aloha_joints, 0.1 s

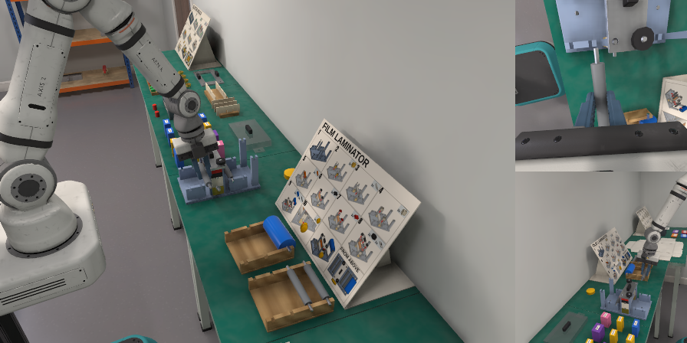R joints -12 21 130 -8 22 115, 477 76 143, 14 -2 -99, 98 -10 14, 17. Torso joints 537. Base. Camera 205 -889 789, 35 76 -55, 90 -43 -3
[-0.207, 0.365, 2.261, -0.134, 0.383, 2.005, 0.15, 0.537, 0.000, 0.000, 0.000]

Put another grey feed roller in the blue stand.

[-0.354, 0.363, 2.238, -0.206, 0.395, 2.216, 0.09, 0.537, 0.000, 0.000, 0.000]
